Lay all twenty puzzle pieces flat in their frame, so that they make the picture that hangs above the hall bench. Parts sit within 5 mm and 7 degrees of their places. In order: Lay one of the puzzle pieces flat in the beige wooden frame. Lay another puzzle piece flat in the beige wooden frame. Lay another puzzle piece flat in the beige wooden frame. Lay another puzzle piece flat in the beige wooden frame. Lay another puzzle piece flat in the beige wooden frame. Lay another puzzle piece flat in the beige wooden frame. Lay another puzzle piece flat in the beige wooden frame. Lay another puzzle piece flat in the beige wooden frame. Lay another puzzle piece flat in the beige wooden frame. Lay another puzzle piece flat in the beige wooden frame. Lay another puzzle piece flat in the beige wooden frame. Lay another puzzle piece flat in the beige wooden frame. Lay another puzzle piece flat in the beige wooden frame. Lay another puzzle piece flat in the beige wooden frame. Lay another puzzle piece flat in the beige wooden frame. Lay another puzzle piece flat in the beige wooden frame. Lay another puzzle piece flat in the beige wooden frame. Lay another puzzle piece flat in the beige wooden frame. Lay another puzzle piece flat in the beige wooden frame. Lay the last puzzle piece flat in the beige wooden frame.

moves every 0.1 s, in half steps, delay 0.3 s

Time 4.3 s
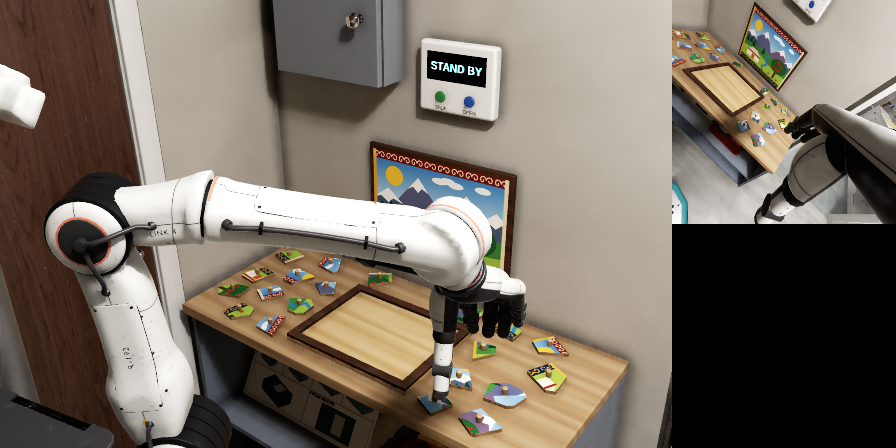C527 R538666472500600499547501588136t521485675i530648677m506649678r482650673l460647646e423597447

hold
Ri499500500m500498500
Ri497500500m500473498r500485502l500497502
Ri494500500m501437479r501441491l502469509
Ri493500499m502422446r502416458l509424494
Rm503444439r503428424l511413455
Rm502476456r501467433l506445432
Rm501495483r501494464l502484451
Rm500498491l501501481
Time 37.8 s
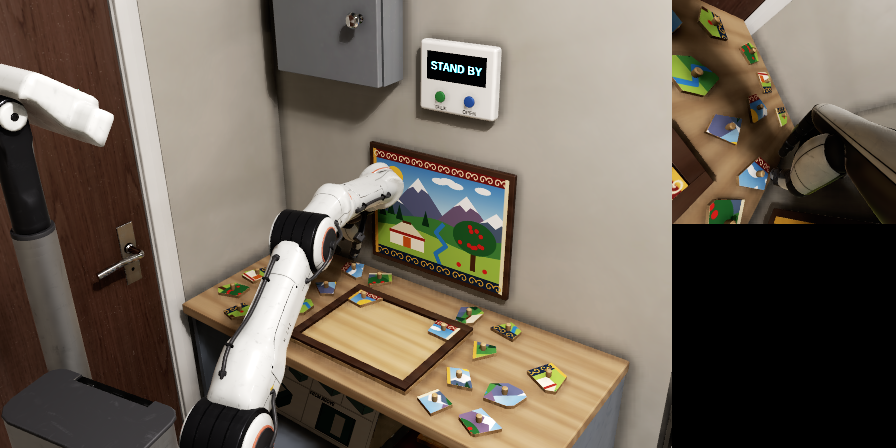C527 R493725662517590540411496545010t521544677i522589678m509562605r486557594l469555585e478650531

R499498497
hold
R502496497
R505486496504502497500
R508478493507506495500
R514482487514508492500
R517494482519510490500
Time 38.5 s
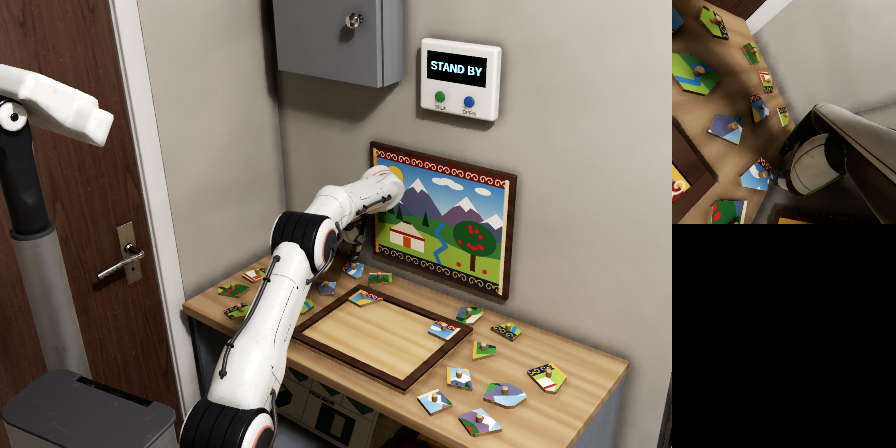C527 R493725662517590540411496545010t521544677i522589678m509562605r486557594l469555585e478649530

R516504484517508491500
R511510488511506492500
R505516491505504496500
R501516494
hold
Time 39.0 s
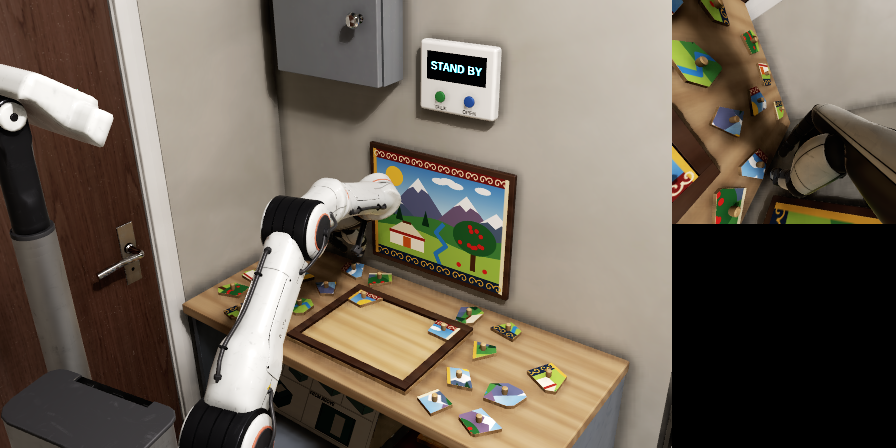C527 R497723660526582550414496552010t521544677i522589678m509562605r486557594l469555585e475638523

hold
hold
hold
hold
R498498499
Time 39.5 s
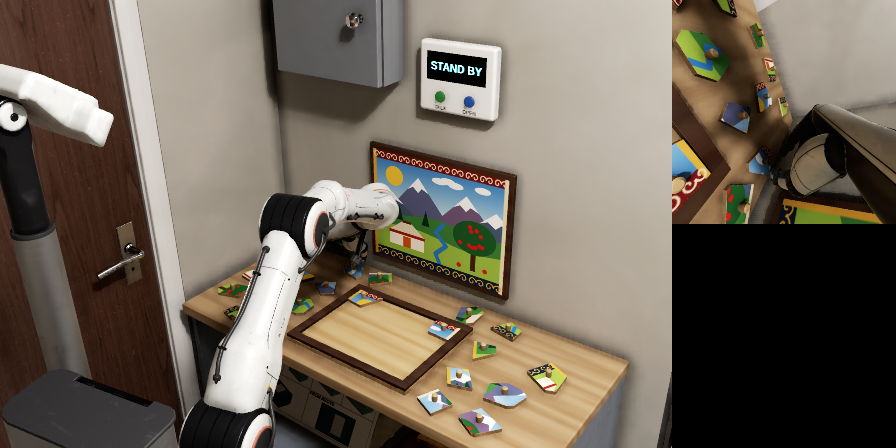C527 R498726659528582550415497553010t521544677i522589678m509562605r486557594l469555585e475638523

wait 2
R501500498
R502512497
R500524496t501504500i500497500
R499526497t500506500i500495500
R499522497i500495500
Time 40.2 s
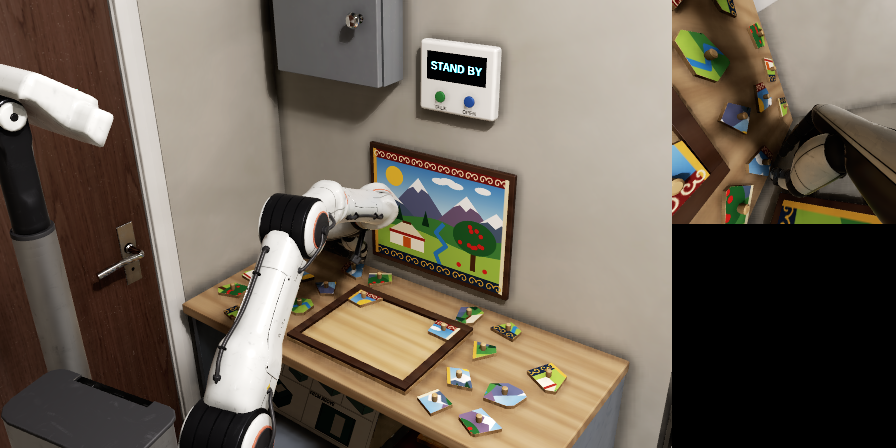C527 R498726659528582550415497553010t521544677i522589678m509562605r486557594l469555585e475639523

R499514497t500505500i500494500
R501504498t500505500i500495500
R501500498t501505500i501494500
Rt501502499i501498499
Rt501505498i501494498m500500498r500501498l501501498
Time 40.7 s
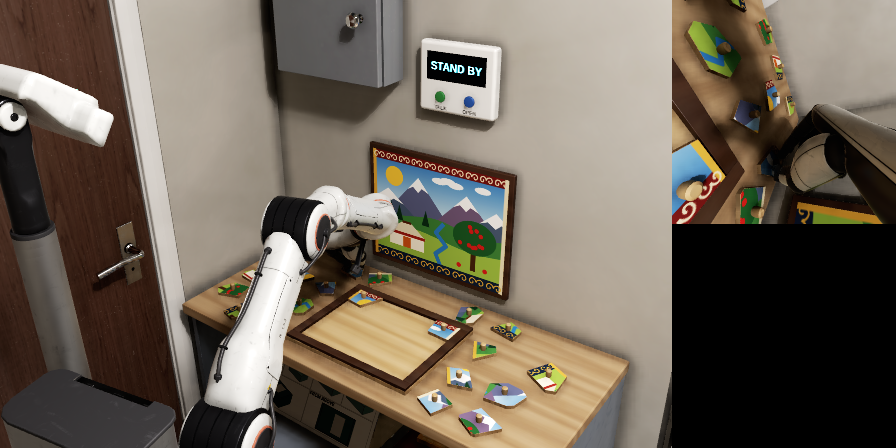C527 R498732659528582550415497553001t521550677i522582679m509562605r486557594l469555585e476640524

Rt501506497i501493497m500500495r500500496l501501496
Rt501507498i501492498r500500496
Rm500500495r500500496l501501496
R499496497i501493498m500500496r500500496l501501497
R499494497m500500496r500500496l500501497
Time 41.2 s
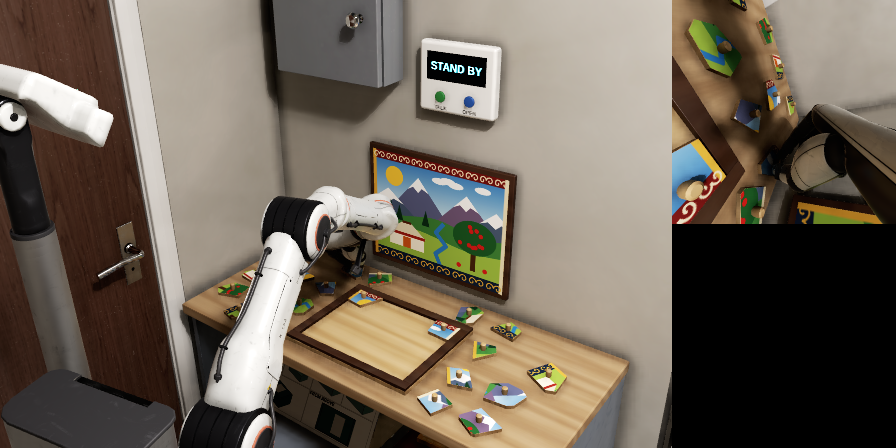C527 R498733659528582550415497553000t521552676i523581678m509562602r486557591l470556582e476640524

R499490497t502506499i501495498m500500496r500501496l500500497
R501484498t501504499i500497499m500500496l500501497
R501472498m500500498r499502498l500500499
R503464495500506500500t501505499m500500501r499501500
R510460478499520502500l500499501
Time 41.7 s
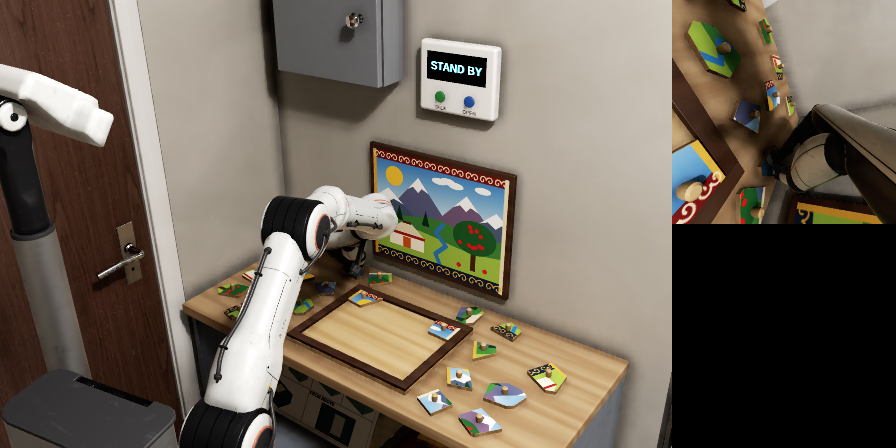C527 R497732659528582550415497553000t521551677i523580678m509563596r486557586l470557577e475640524

R518460460496536503500
R525460447494544506500
R527464444492548507500
R530474443490550510500i501495498
R530482446491548511500t501506498i501494498m500500499
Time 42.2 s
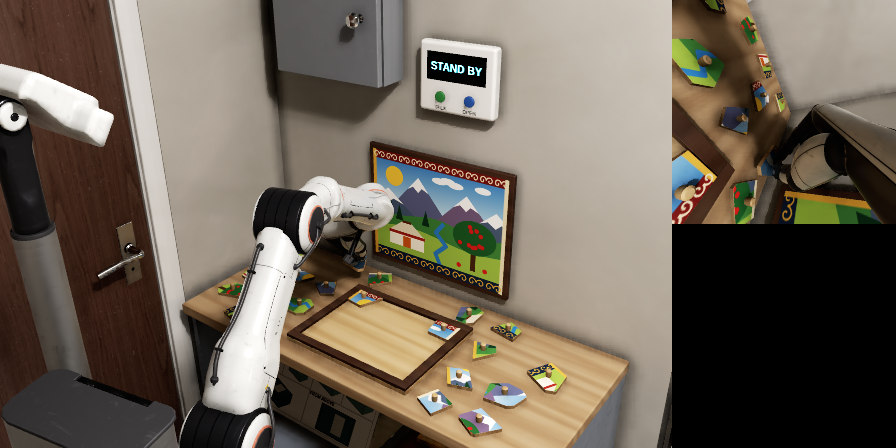C527 R501722654535583543427496568000t521551677i523581678m509563596r486558585l469557577e471629515

R532490447493544512500m500500498r500501499l501501499
R530492450494542510500t502507498m500500497r500501498l501501498
R528494454494538506500m500500497r500501497
R526496457495536504500l500501498
R523498458496534503500t501507498i501494498m500500498r500501498
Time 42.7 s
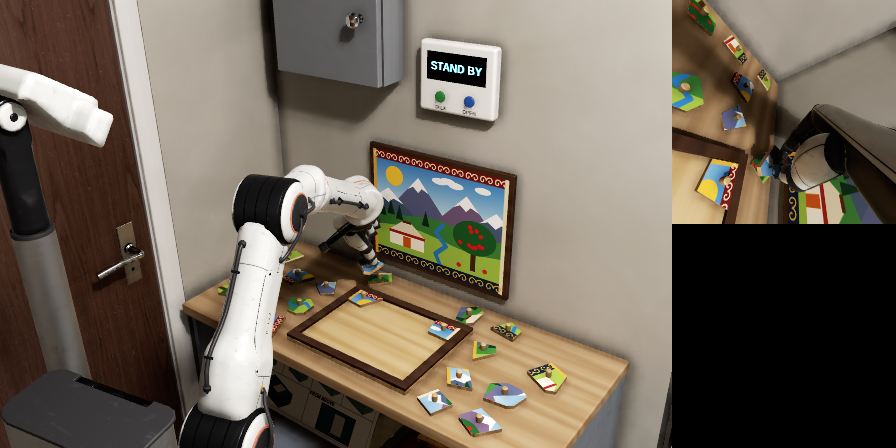C527 R510718638539590520463495593000t521551677i523580678m509563595r486559585l469557577e467621505

R521498463498530499500
R518500464499528497500
R517498466499528497500
R517500466498528495500
R516500468498526492500
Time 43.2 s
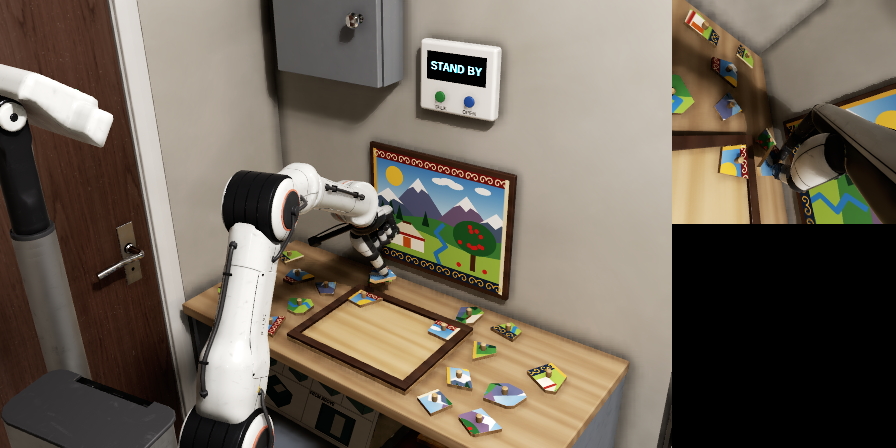C527 R517717627539592506494496600000t521552677i523580678m509563592r486560582l469559574e464618499

R515500469496526491500
R518500469496528491500
R521502463496530491500
R527506448494542485500
R535506437490554481500
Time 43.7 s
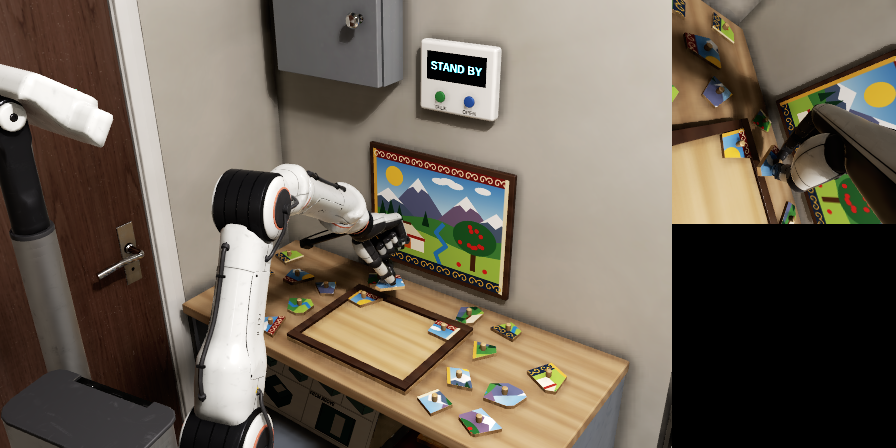C527 R522718618543590495519496598000t521552677i523580678m509563592r486560582l469559574e462616497

R539510435489560482500
R538516441490556485500
R529526452491544491500
R520530468494530494500
R511526481496518495500
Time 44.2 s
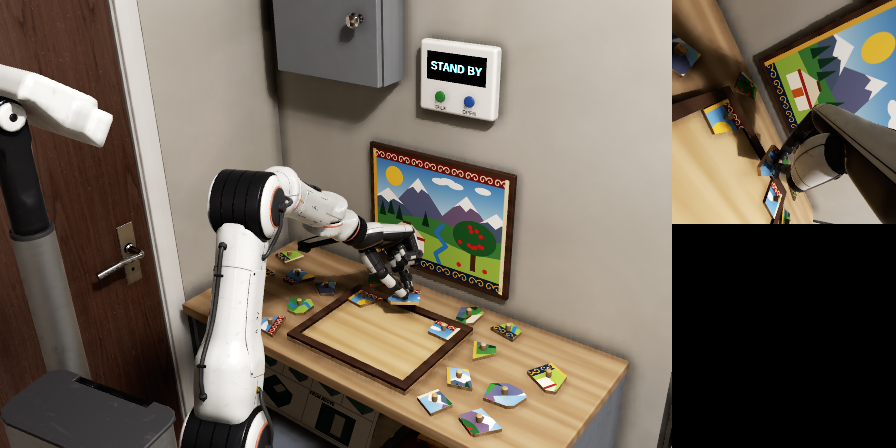C527 R531720602545584470560497580000t521552677i523580678m509563592r486560582l469559574e461619502

R504520493
R499510497498500499500t502506499i501495499
Rt501504499i500497499m500500501r500500501l501499501
Rm500500503r500499502l501499502
Rm500499503r500499503
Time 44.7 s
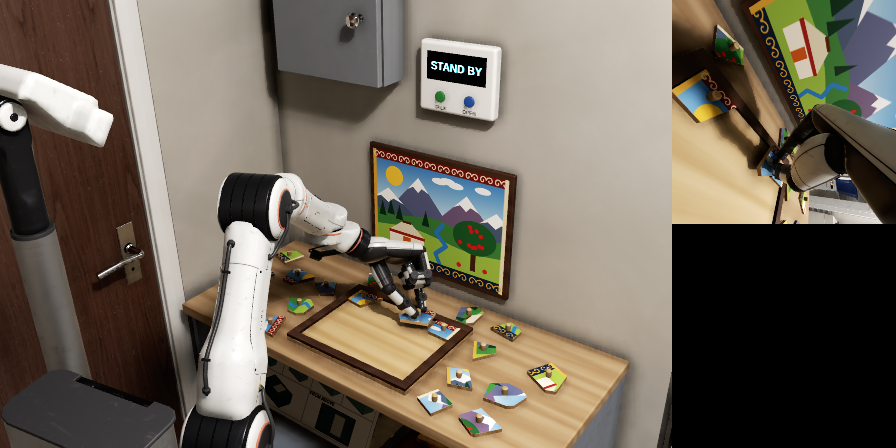C527 R534727596541581459574497567000t521552677i523580678m509563592r486560582l469559574e462622508

R501498498500504500500m500499503l501499502
R501498498500512500500t501504499
R501500498500516500500
R499504497500510500500
R500504496500504500500
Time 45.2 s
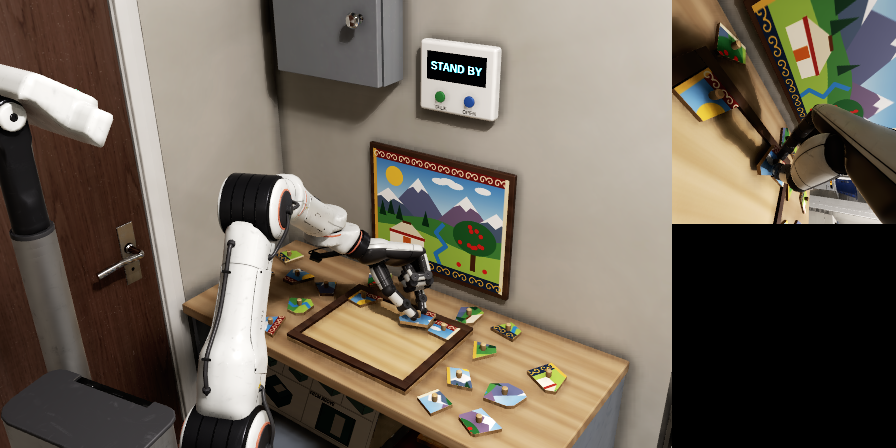C527 R534726595540581458575497566000t521551677i523581678m509562595r486559585l470557577e462623509

R499506497
R501508498
R503506499
R505502498
R507500499
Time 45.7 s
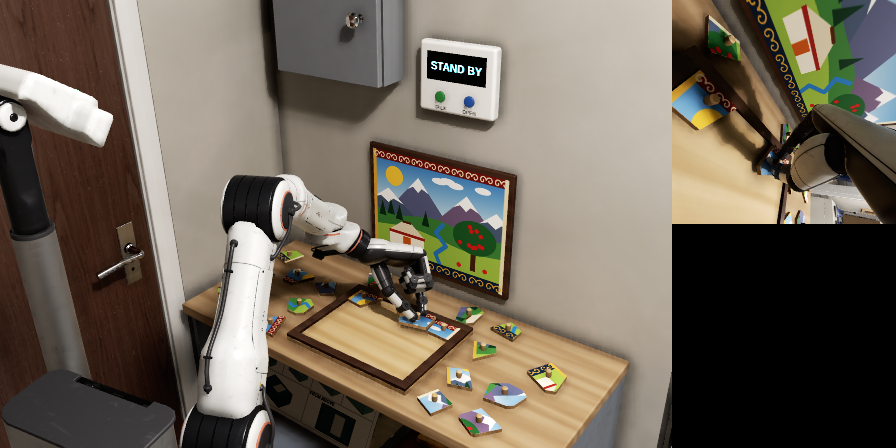C527 R534728595537581455580497560000t521551677i523581678m509562596r486559585l470557577e462624511

R505500498
R504500497
R502500497t500503499i500497499m500500501r500500501
Rt500501500i500499500m500500501r500500501
R499498497t500499500i500501500m500500499r500500499
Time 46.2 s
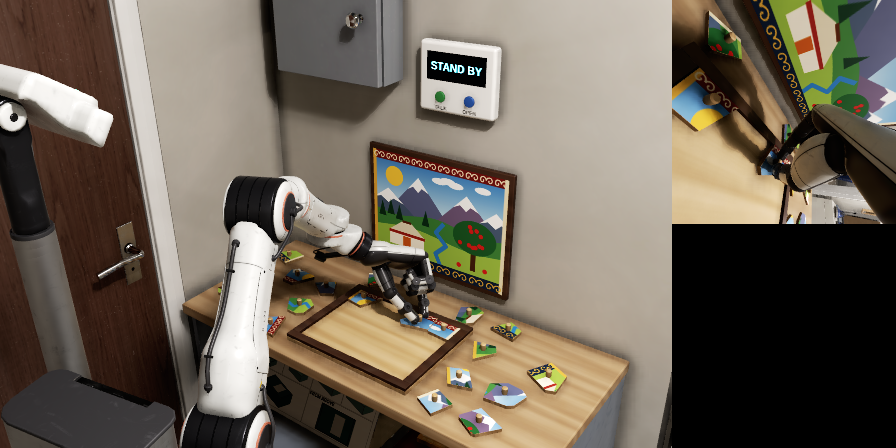C527 R535729595537581455580497561000t521551677i523581678m509562596r486559585l470557577e463625512

Rt500498500i500502500m500500499r500500499
Rt500498500i500502500
R501496498t500497500i499503500
R501494498t500494500i499506500m500500503r500500502l500500502
R501488498t500495500r500498504l500499502
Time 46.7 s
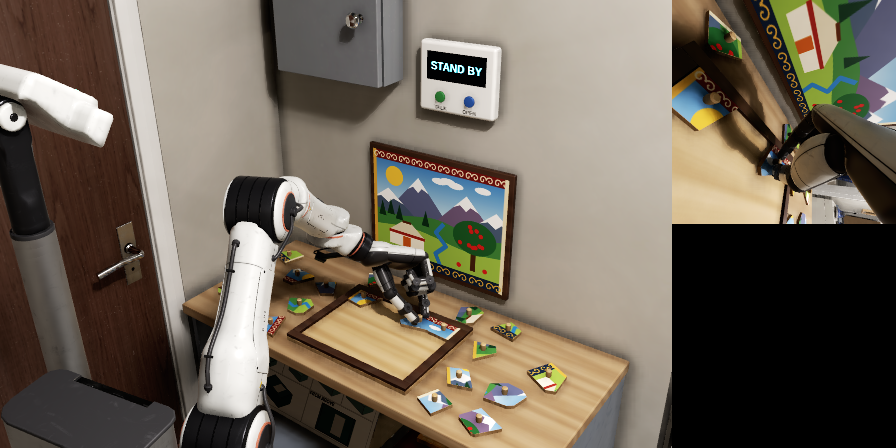C527 R535729595537581455580497561001t521550677i523582678m509562596r486559585l470557577e463625512

R497478498t500497500m500500503r500499507l500500504
R482464499503498502500m499500503l500500504
R463458500509496505500i500501500m499500503r500500503l500500502
R439464503511494509500m500500503r500500502l500500502
R417476502514492512500m500500503l501500502
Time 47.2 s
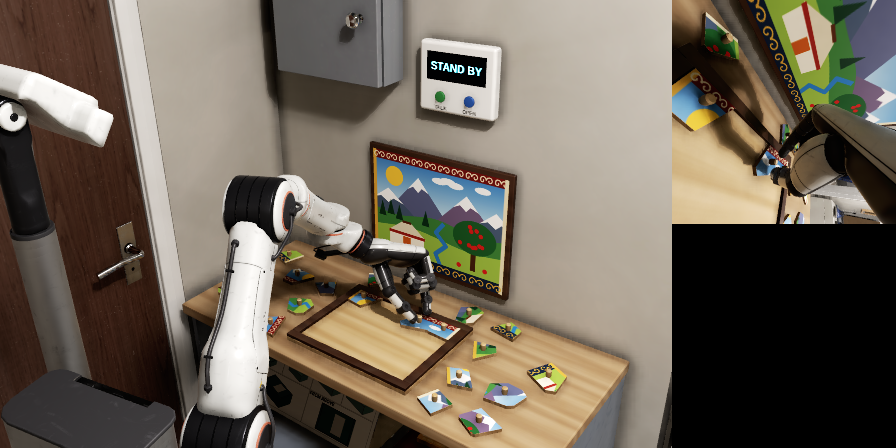C527 R535726595537582456579497561009t521544677i522587678m509562599r486557590l469556580e462623509

R406482500516490513500m500500503
R402486498516492513500m500500503l501499501
R402490500515492515500l500499501
R403494501514492517500
R405496502514492517500
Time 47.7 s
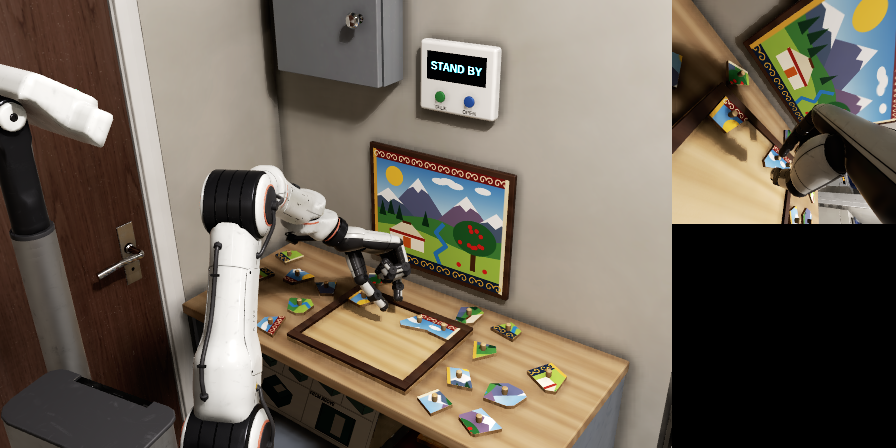C527 R514719597533589469575496566010t521544677i522588678m509562604r486557593l470556584e454615497

R404500504514490517500
R404504504514490517500
R403506501515492518500
R402506503514492517500
R403506505514490517500
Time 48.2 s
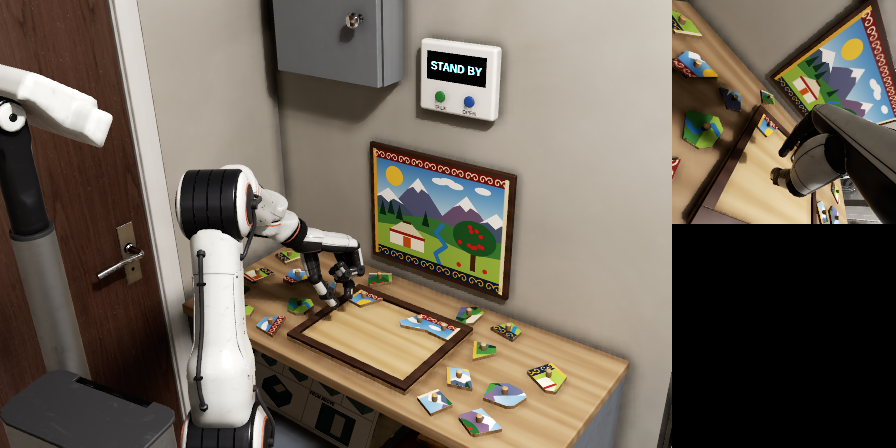C527 R487719599523596484569496572010t521544677i522588678m509562605r486557593l470555584e449611487

R405508506513490518500
R413510504513492518500
R435512502510494515500
R459512500506494510500
R482516499503496506500
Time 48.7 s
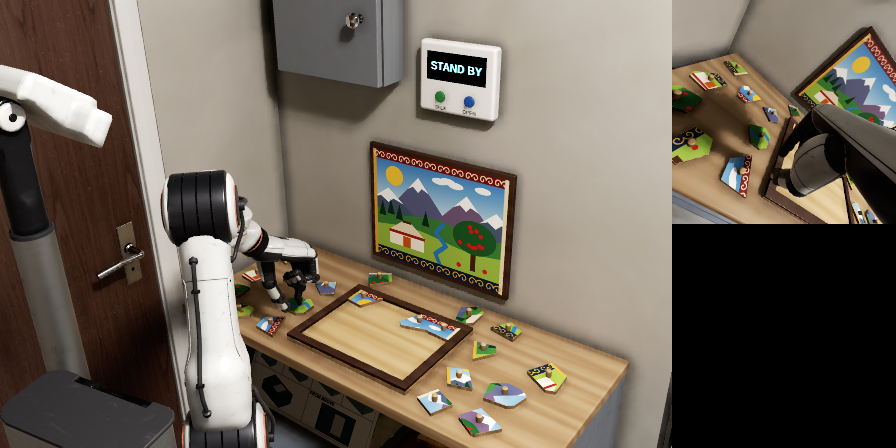C527 R460721601509600498564495577010t521544677i522588678m509562605r486557593l470555584e446610481

R497516498
R501510498
R501502498
hold
hold
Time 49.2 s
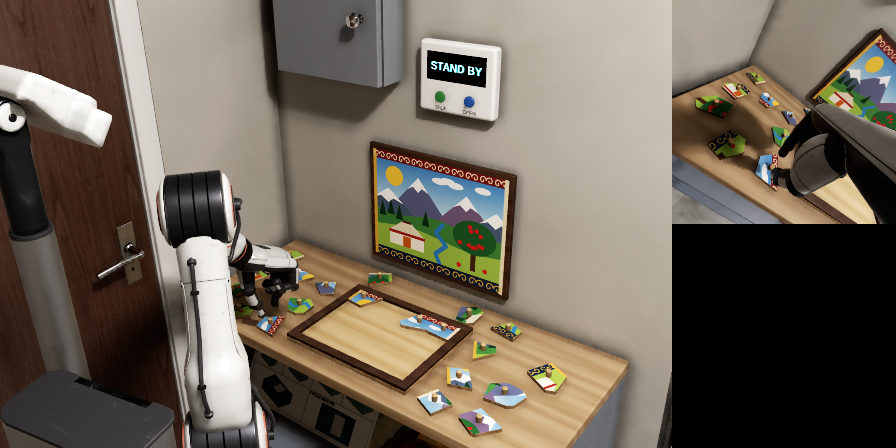C527 R452725602504600503561496579010t521544677i522588678m509562605r486557593l470555584e445610482

hold
hold
R504500497
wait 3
R503514499
R503530499t500504500i500497500
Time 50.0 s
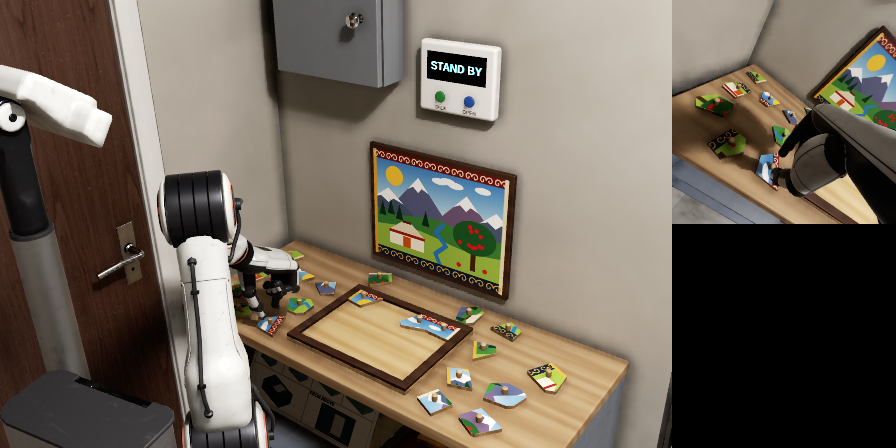C527 R452725601503600503561496579010t521544677i522588678m509562605r486557593l470555584e446610482

R503530499t500506500i500495500
R501520498t500506500i500495500
R501512498t500506500i500495500
R501506498t500505500i500495500
Rt501505500i501495500
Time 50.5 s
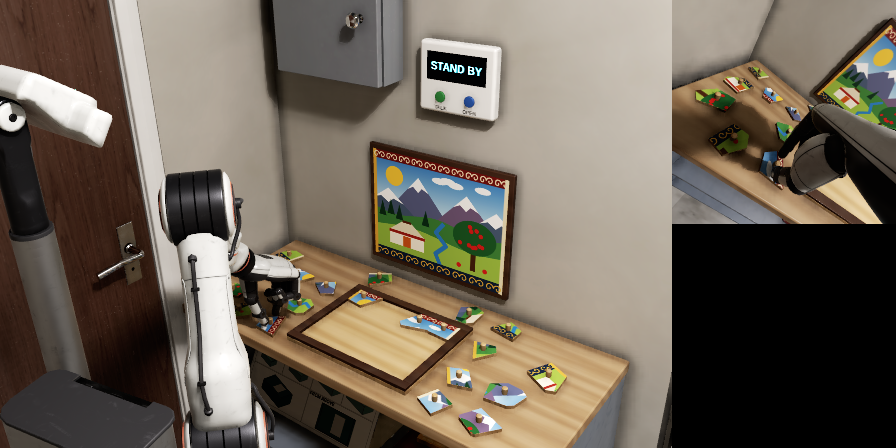C527 R452731602503600502561496579003t521549677i522584678m509562605r486557593l470555584e445611485

Rt500502499i500498499
Rt501506498i501495498m500500498r499500498l501500498
Rt501507497i501493497m500499495r499500496l501501496
Ri501493498r500500496
Rm500500495r500500496l501501496
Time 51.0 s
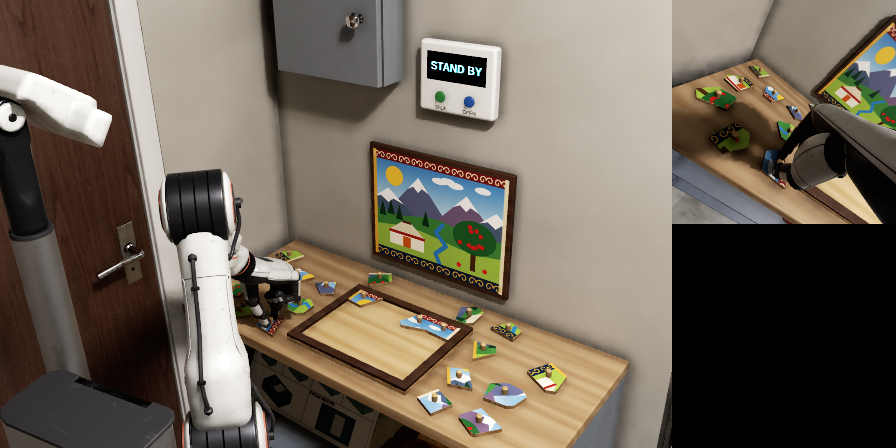C527 R452732602503600503561496579000t521552677i522582678m509562605r486557593l470555584e445611486

Rm500500495r500500496l501501497
R501496498r500501496l500501497
R501490498m500500496r500501496l500501497
R503484499m500500496r500501496l500501497
R503476499
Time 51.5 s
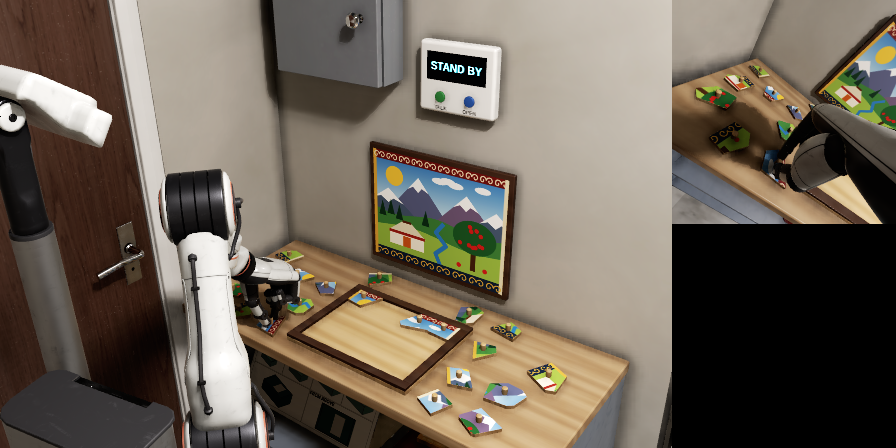C527 R452732602503600502561496579000t521552676i523581678m509562597r486557586l470557578e445611486

R510468499500496500500m500501497r499502498l500501498
R533460498500484500500
R557458500499472502500
R562468500499470502500
R553478500502476501500
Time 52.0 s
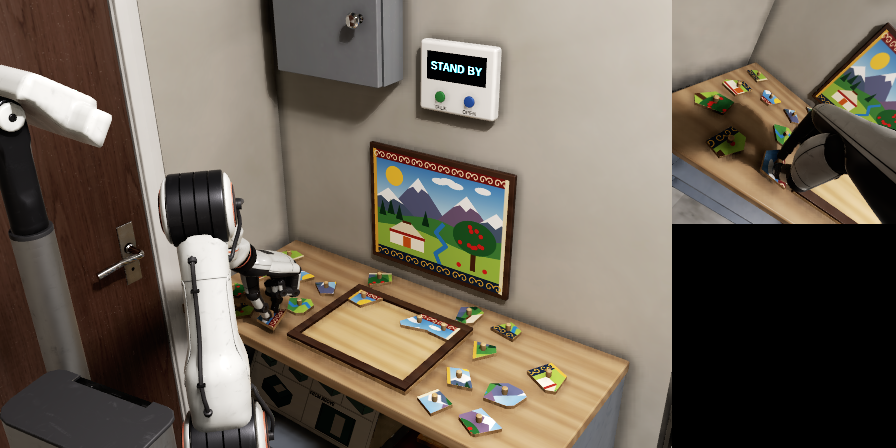C527 R455725602504600503557496582000t521552676i523581678m509563592r486559582l469559574e447610481

R547482501502480501500
R547482501500480500500
R548484500501480498500
R544490499501480498500
R543494501500482500500
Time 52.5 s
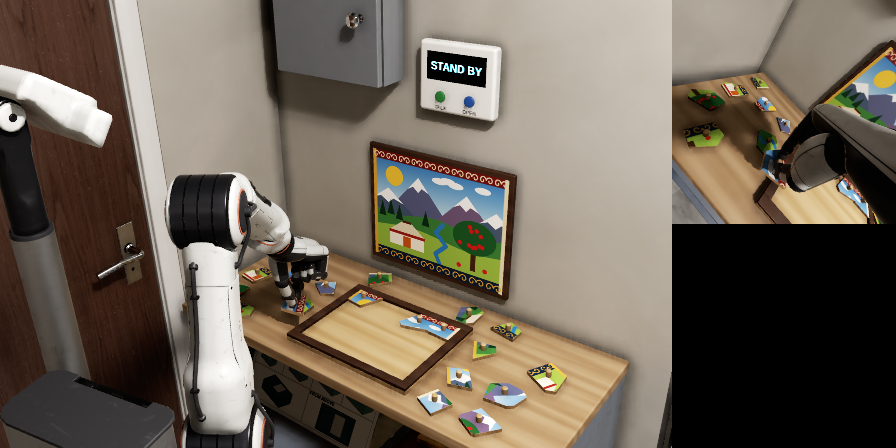C527 R469719603502600503536497593000t521552676i523581678m509563592r485560582l469559574e451608476

R541496500502482501500
R542496498502482501500
R541496500500482500500
R546496500500480500500
R551498499500478500500
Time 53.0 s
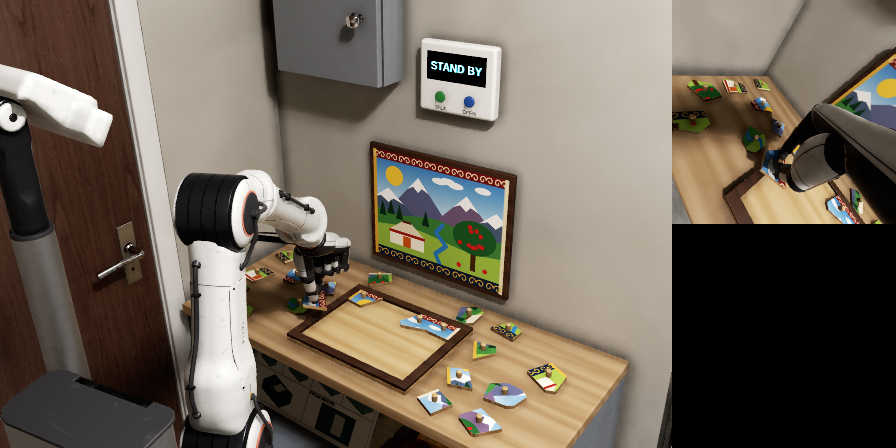C527 R480718604502600503520496598000t521552676i523581678m509563592r485560582l469559574e453609477

R553498500502478501500
R552498502502476501500
R562500500500472500500
R580502501500466500500
R593506502502460501500
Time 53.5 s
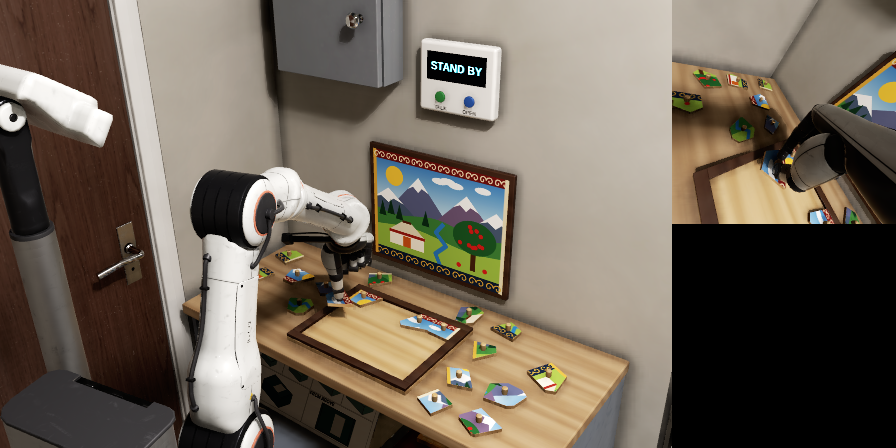C527 R494718605501600504498496600000t521552676i523581678m509563592r485560582l469559574e460611483

R600512501502456501500
R600516501500454500500
R579524498500462500500
R554530498500474500500
R526526499500488500500
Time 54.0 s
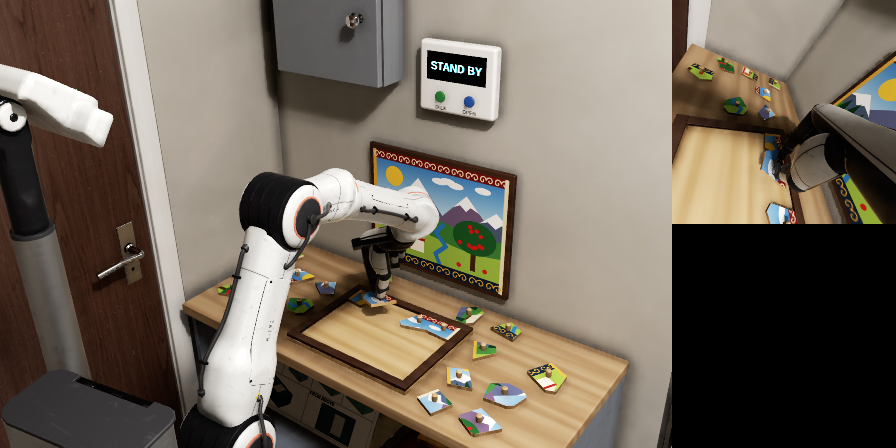C527 R518720606499600504460496592000t521552676i523581678m509563592r485560582l469559574e478620497

R510520499498496499500
hold
hold
hold
hold
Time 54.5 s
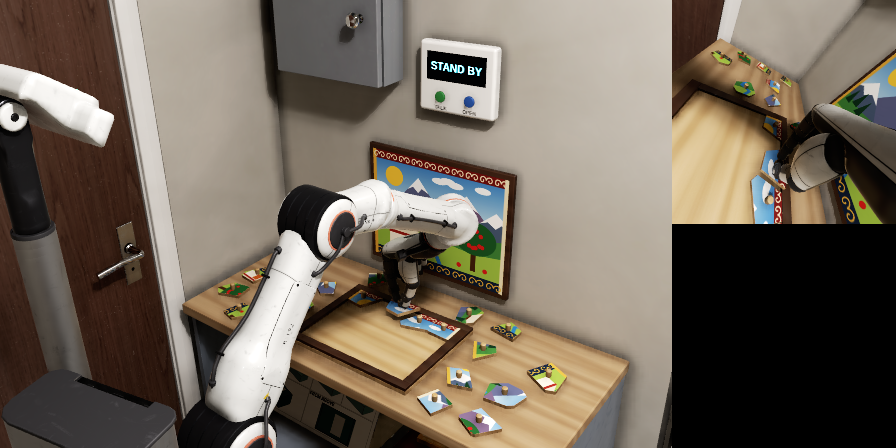C527 R525726606499600504449496586000t521552676i523581678m509563592r485560582l469559574e486627503

hold
hold
R497498498
hold
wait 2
R499500497500498500500
